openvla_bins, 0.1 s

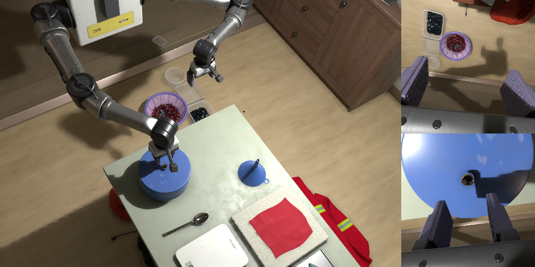R -135 81 1474, -10 51 86, -84 42 -34, 46. L 0 -243 1763, -9 51 86, -84 42 -34, 94. Base. Camera 2227, 9 -51 -86

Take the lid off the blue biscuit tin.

129 132 130 128 128 128 120 128 128 128 128 128 128 255 128 128 128
